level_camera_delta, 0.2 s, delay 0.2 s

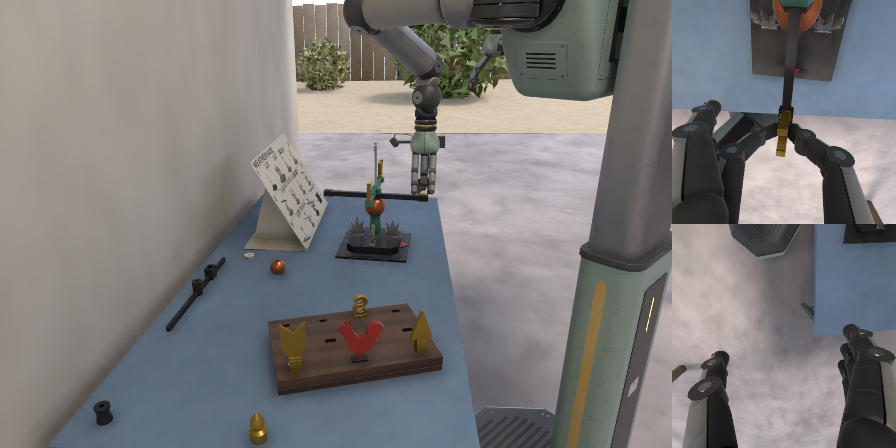R 488 176 1611, 0 100 0, -99 0 16, 126, tips 0 -75 145, 23 74 147, 0 74 147, -23 74 147. L 234 411 1349, -1 100 -9, 19 9 98, 3, tips 0 11 144, 23 -77 145, 0 -10 146, -23 -87 141. Base. Camera 609, -1 36 93, 100 2 0

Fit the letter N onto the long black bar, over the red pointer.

R500500500 L499503500500500500497t500484492i500500500m500526486r500498499 B500500500
